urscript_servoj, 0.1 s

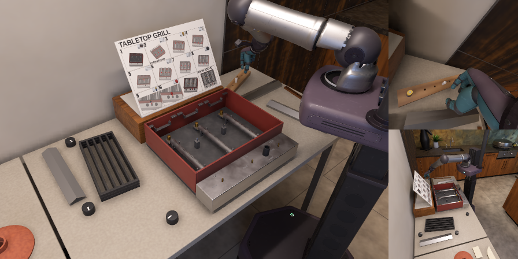R joints 0 81 -57 94 126 38 -71, 510 -356 134, 3 4 -100, 68 -73 -1, 15, tips 15 25 124, 15 68 126, 7 43 74, -10 40 66, -21 39 60. Torso joints 866. Base. Camera 57 907 833, 39 -67 -64, -86 -51 1
servoj([-0.0074, 1.4208, -0.9957, 1.6372, 2.2023, 0.6565, -1.2450])
rq_move(215)
set_thumb([0.015, 0.025, 0.124])
set_index([0.015, 0.068, 0.126])
set_middle([0.007, 0.043, 0.074])
set_ring([-0.010, 0.040, 0.066])
set_little([-0.021, 0.039, 0.060])
set_torso([0.866])
set_base([0.000, 0.000, 0.0000])

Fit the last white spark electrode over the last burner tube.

servoj([0.0924, 1.4546, -0.9024, 1.4030, 1.9754, 0.4360, -0.8907])
rq_move(216)
set_little([-0.021, 0.039, 0.059])
set_base([0.000, 0.000, 0.0001])
